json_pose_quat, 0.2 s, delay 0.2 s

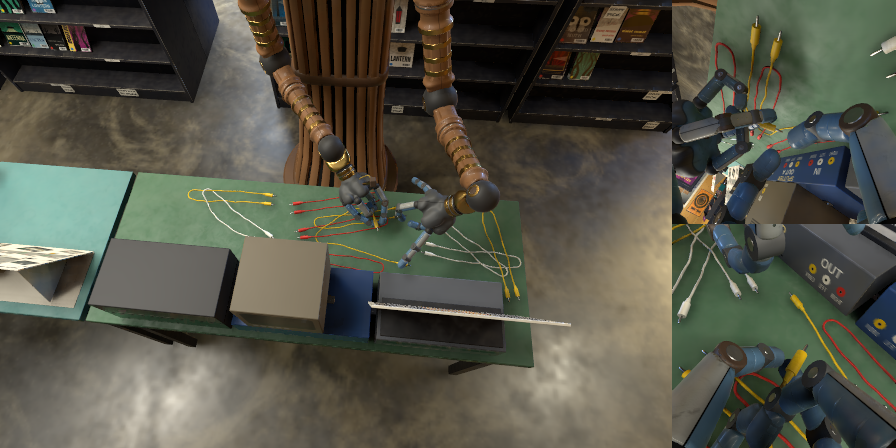R 540 177 861, 58 57 -58, 32 -81 -48, 0, tips 0 -13 177, -26 0 114, 1 5 176, -34 0 132. L 559 258 920, -7 -60 -80, 11 79 -61, 18, tips 0 19 163, 145 0 157, 0 -19 163, -146 0 158. Base. Camera 1098 122 2061, -41 -6 -91, -9 100 -3
{"right": {"position": [0.540, 0.177, 0.861], "rotation": [0.298, -0.886, -0.065, -0.349], "gripper": 0.000, "thumb": [0.000, -0.013, 0.177], "index": [-0.026, 0.000, 0.114], "middle": [0.001, 0.005, 0.176], "ring": [-0.034, 0.000, 0.132]}, "left": {"position": [0.559, 0.258, 0.920], "rotation": [0.016, -0.065, -0.945, 0.319], "gripper": 0.018, "thumb": [0.000, 0.019, 0.163], "index": [0.145, 0.000, 0.157], "middle": [0.000, -0.019, 0.163], "ring": [-0.146, 0.000, 0.158]}, "base": [0.000, 0.000, 0.000]}

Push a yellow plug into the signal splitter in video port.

{"right": {"position": [0.552, 0.184, 0.848], "rotation": [0.235, -0.911, -0.117, -0.318], "gripper": 0.001, "middle": [0.001, 0.003, 0.175], "ring": [-0.034, 0.001, 0.133]}, "left": {"position": [0.564, 0.298, 0.917], "rotation": [0.021, -0.071, -0.945, 0.318], "index": [0.145, 0.000, 0.158]}}
